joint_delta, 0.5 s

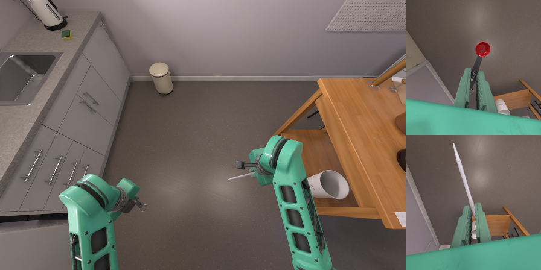R joints -1 -60 84 84 125 141 36, 330 -231 1086, 0 0 -100, 100 2 0, 10. L joints -1 -57 81 86 125 142 -9, 329 229 1079, 0 0 -100, 71 -71 0, 13. Torso joints 470. Base. Head -12 64. Camera 260 -13 1671, 43 -9 -90, -21 -98 0

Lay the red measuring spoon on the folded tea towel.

R499500500500500500501498 L501500501499499501499498 B560562560
